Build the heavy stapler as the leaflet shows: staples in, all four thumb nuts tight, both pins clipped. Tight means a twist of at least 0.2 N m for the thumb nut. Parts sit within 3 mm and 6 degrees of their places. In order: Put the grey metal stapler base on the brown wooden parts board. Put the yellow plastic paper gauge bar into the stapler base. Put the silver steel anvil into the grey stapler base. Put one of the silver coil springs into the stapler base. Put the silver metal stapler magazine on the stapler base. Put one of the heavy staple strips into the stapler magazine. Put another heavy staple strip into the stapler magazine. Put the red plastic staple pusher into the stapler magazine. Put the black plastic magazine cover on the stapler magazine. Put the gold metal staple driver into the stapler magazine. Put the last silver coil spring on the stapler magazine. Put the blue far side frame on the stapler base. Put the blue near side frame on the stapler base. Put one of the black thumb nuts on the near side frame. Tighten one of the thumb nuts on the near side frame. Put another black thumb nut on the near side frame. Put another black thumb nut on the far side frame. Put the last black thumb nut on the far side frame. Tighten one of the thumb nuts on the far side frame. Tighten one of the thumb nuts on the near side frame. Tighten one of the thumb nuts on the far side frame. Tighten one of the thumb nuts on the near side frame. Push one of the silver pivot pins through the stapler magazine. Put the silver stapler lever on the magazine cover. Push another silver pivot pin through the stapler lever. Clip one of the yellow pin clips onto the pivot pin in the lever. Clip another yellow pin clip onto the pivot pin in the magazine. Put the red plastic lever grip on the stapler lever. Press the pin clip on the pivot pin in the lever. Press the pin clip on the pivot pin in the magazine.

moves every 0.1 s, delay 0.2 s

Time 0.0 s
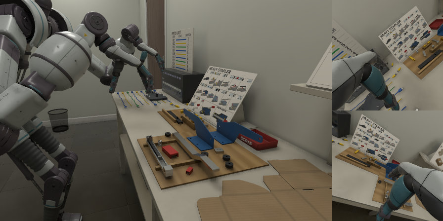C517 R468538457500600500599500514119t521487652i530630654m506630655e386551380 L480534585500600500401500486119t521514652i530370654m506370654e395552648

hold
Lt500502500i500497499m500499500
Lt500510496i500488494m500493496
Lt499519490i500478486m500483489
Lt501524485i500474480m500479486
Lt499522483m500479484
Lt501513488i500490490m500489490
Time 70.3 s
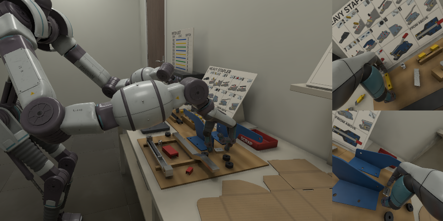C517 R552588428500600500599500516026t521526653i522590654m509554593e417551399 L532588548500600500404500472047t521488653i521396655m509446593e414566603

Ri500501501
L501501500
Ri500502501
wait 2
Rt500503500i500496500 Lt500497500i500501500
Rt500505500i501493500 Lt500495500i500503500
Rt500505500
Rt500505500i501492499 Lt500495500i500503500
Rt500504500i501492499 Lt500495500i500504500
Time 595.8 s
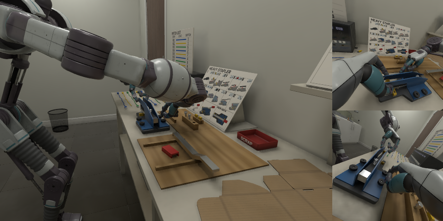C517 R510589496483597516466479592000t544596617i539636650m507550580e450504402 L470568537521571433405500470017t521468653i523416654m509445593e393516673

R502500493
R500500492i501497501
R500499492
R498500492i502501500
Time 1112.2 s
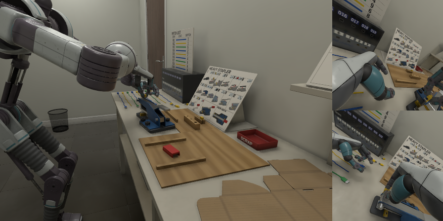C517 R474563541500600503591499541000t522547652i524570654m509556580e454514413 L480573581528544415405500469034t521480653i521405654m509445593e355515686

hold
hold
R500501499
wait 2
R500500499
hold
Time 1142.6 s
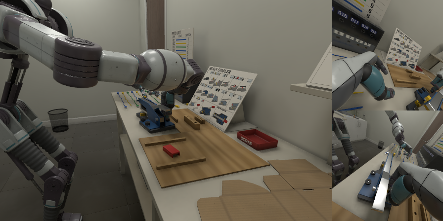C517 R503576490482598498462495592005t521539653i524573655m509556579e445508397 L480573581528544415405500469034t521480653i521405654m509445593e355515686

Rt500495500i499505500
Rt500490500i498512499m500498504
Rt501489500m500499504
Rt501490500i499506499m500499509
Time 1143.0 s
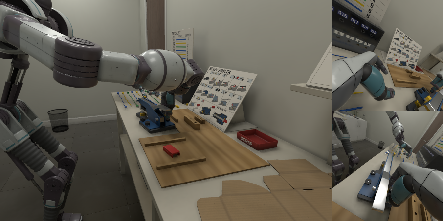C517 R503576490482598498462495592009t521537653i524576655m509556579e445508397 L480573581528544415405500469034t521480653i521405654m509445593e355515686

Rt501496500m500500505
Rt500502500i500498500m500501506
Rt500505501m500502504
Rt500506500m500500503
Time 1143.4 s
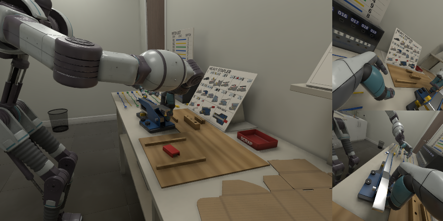C517 R503576490482598498462495592022t521527653i523585654m509554587e445509397 L480573581528544415405500469034t521480653i521405654m509445593e355515686

Rt500504500m500500503
hold
Rt500502500m500500502
Rt500502500
Rm500499502
Rt501502500
Rt501502500
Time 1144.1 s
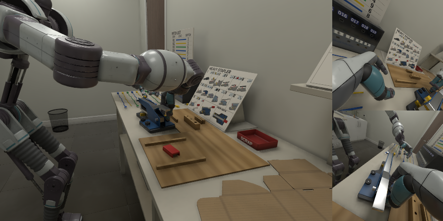C517 R503576490482598498462495592016t521532653i523583654m509554593e445508397 L480573581528544415405500469034t521480653i521405654m509445593e355515686

hold
Rt501502500
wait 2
R500499500
hold
R500498500
R500498501t501502499
R501497501
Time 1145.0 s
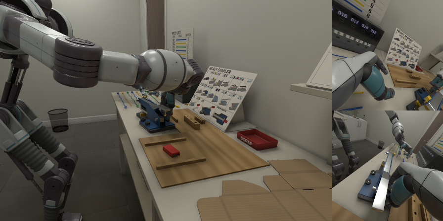C517 R503576490482598498462495592015t521533654i523583654m509554593e445508397 L480573581528544415405500469034t521480653i521405654m509445593e355515686

R501498500
R502497499t500499500
R501497499
R501497500t500498500
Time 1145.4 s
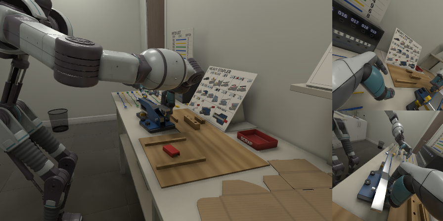C517 R504575490482598498462495592013t522535653i523583654m509554593e445508397 L480573581528544415405500469034t521480653i521405654m509445593e355515686

R501497501
R501497501
R501497501
R502496501
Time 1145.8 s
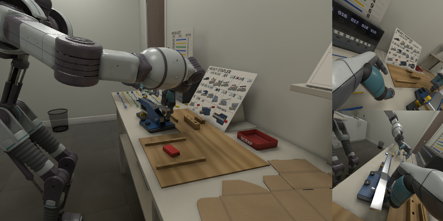C517 R504573490482598498462495592015t522533653i523583654m509554593e445508397 L480573581528544415405500469034t521480653i521405654m509445593e355515686

R503493501e503494501
R503492502
R503492502
R503492502
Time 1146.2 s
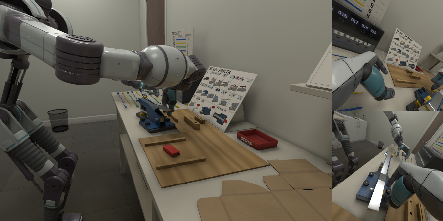C517 R505571490482598498462495592015t522533653i523583654m509554593e446507397 L480573581528544415405500469034t521480653i521405654m509445593e355515686

R503493501
R502495501
R501497501
hold
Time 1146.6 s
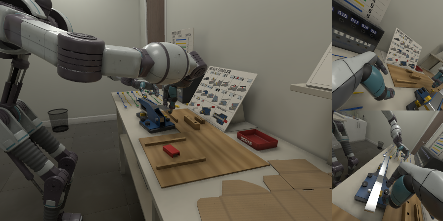C517 R506568491482598498462495592015t522533653i523583654m509554593e447505398 L480573581528544415405500469034t521480653i521405654m509445593e355515686

hold
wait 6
R502494500t500495500i500505500
R504487500t500492500i499508500
R509478499500502500500t500492500i499508500
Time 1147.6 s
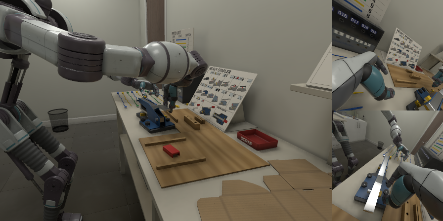C517 R506568491482598498462495592015t522533653i523583654m509554593e447505398 L480573581528544415405500469034t521480653i521405654m509445593e355515686

R511474497500504499500
R512477492500508497500e496486490
R510485486499513496500
R509491482499516496500t500499501
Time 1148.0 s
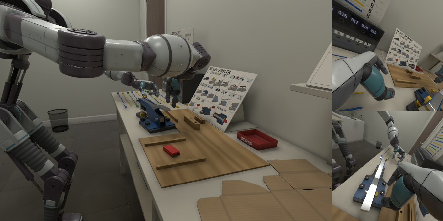C517 R510559491483599498466496594027t521525653i522592654m509554593e448502398 L480573581528544415405500469034t521480653i521405654m509445593e355515686

R509493480500516495500
R509494481500515495500
R509495481500516495500
R508495482500516495500
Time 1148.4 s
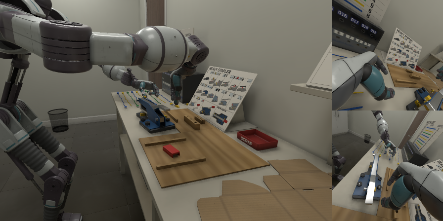C517 R514555483489599500486498599029t521524653i522592654m509554593e442498390 L480573581528544415405500469034t521480653i521405654m509445593e355515686

R508494481499516495500
R508495482499515495500e482490481
R506497481499516495500
R503502478500516496500
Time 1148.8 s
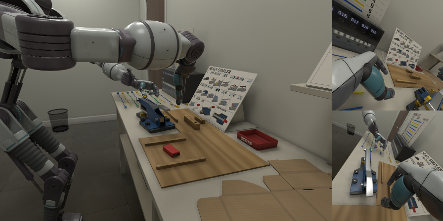C517 R518553476495600501509500600029t521524654i522592654m509554593e435496382 L480573581528544415405500469034t521480653i521405654m509445593e355515686

R498506475500516498500
R494510473500516499500
R492511471500517500500
R491513471500516500500
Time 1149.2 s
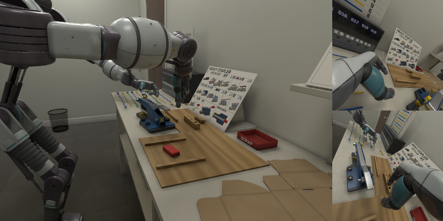C517 R518554467499600500531500595029t521524654i522592654m509554593e426493374 L480573581528544415405500469034t521480653i521405654m509445593e355515686

R492513471500516500500
R492514471500516500500
R492514471500517500500
R492514471500517499500
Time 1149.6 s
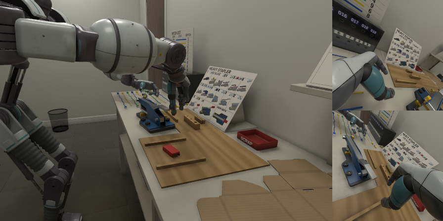C517 R515559455499600500552500585029t521524654i522592654m509554593e415492367 L480573581528544415405500469034t521480653i521405654m509445593e355515686

R492513472500516499500
R492513472500516500500
R493512472500516500500
R493514472500516500500
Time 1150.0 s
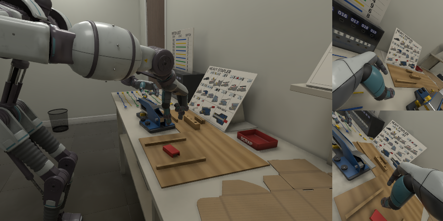C517 R512565444500600501570500571029t521524654i522592654m509554593e405490361 L480573581528544415405500469034t521480653i521405654m509445593e355515686

R493516474499516500500
R495518479499512500500
R497519484500507500500
R498519488500504500500
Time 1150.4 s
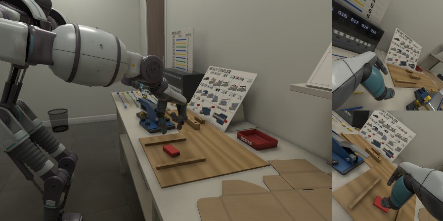C517 R509571433499600500585500553029t521524654i522592654m509554593e397488357 L480573581528544415405500469034t521480653i521405654m509445593e355515686

R499519489500504500500
R499514492e499498499
R499509494
R499503498499501499500
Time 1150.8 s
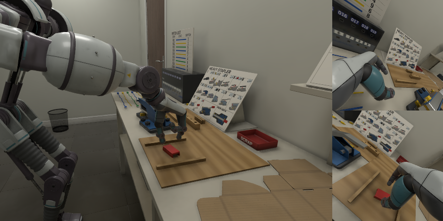C517 R508578428499600501588500548029t521524654i522592654m509554593e394488356 L480573581528544415405500469034t521480653i521405654m509445593e355515686

hold
R500500500500500500500
hold
hold
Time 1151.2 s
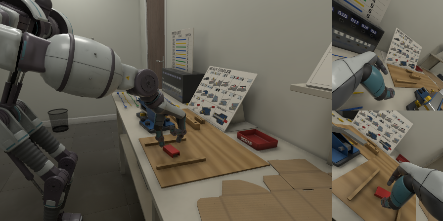C517 R507580427500600500588500547029t521524654i522592654m509554593e394488356 L480573581528544415405500469034t521480653i521405654m509445593e355515686

hold
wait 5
R499501500
R499503500
R500505500
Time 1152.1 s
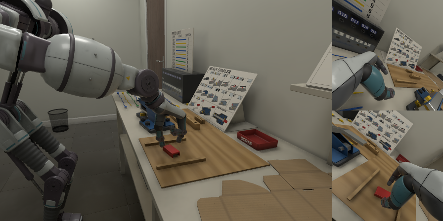C517 R508580427500600501588500547029t521524654i522592654m509554593e394488356 L480573581528544415405500469034t521480653i521405654m509445593e355515686

R501507500
R501508501
R501509501
R502508500
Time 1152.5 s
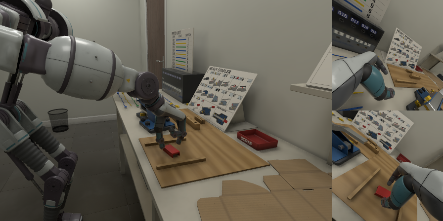C517 R508582427500600501588500547029t521524654i522592654m509554593e395488356 L480573581528544415405500469034t521480653i521405654m509445593e355515686

R502507499
R501505499
R500504500
R500503500
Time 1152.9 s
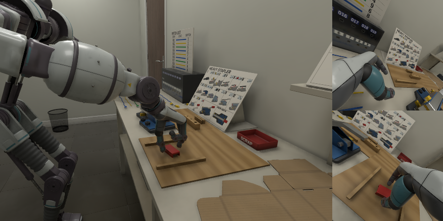C517 R508585427500600501588500547029t521524654i522592654m509554593e396489357 L480573581528544415405500469034t521480653i521405654m509445593e355515686

R500503501
R500503500
R499503500
hold
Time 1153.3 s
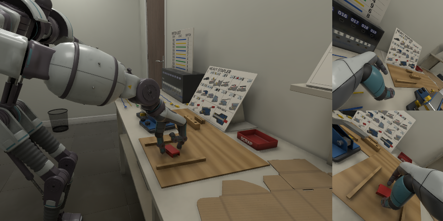C517 R508586427500600501588500547029t521524654i522592654m509554593e396490357 L480573581528544415405500469034t521480653i521405654m509445593e355515686

hold
R500500500
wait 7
Rt500504500i500497500
Rt500506499i500496500
Ri500496500
Rt500505500i501496500
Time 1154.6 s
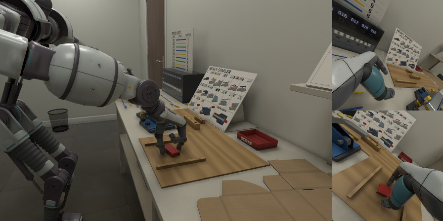C517 R508587427500600501588500547028t521524654i522591654m509554593e396490357 L480573581528544415405500469034t521480653i521405654m509445593e355515686

Ri501496500
Ri501496500
Rt500504500i500496500
Rt500505500i500496500
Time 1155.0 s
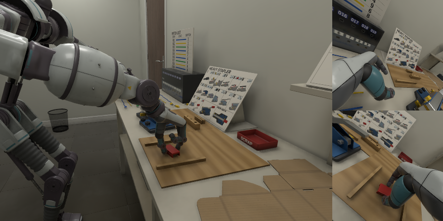C517 R508587427500600501588500547019t522530653i523586655m509554593e396490357 L480573581528544415405500469034t521480653i521405654m509445593e355515686

Rt500501500i500501500
Rt500503499i500497499m500500499
Rt500506498i500494498m500500497
Rt501509498i501490498m500499496
Rm500499496
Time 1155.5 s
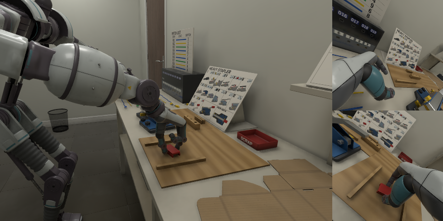C517 R508587427500600501588500547016t522532654i523585655m509554593e396490357 L480573581528544415405500469034t521480653i521405654m509445593e355515686

Rm500500496
Rm500500496
Rm500500496
Rm500500496
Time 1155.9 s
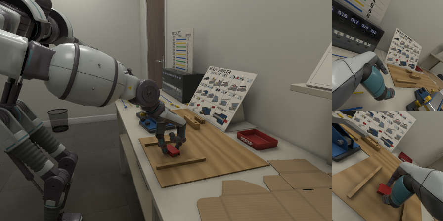C517 R508587427500600501588500547014t522533653i523583654m509553588e396490357 L480573581528544415405500469034t521480653i521405654m509445593e355515686

hold
Rm500500496
hold
hold
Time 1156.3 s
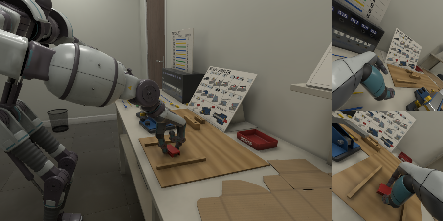C517 R508587427500600501588500547015t522533653i523583654m509554584e396490357 L480573581528544415405500469034t521480653i521405654m509445593e355515686

Rm500501498
hold
hold
R500499500t500508498m500501499
R500498500
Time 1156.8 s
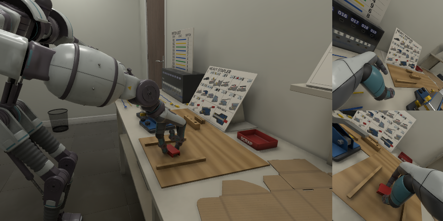C517 R508587427500600501588500547015t522533653i523583654m509555580e396490357 L480573581528544415405500469034t521480653i521405654m509445593e355515686

R500496499
R500496499
R500495500
R500495501
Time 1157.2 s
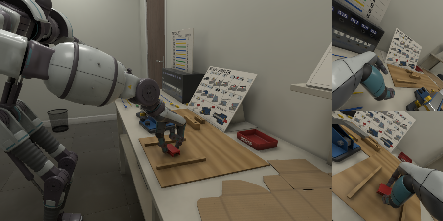C517 R508586427500600500588500547015t521533653i523583654m509555579e396490357 L480573581528544415405500469034t521480653i521405654m509445593e355515686

R500493501
R500487501
R500478502
R500472504
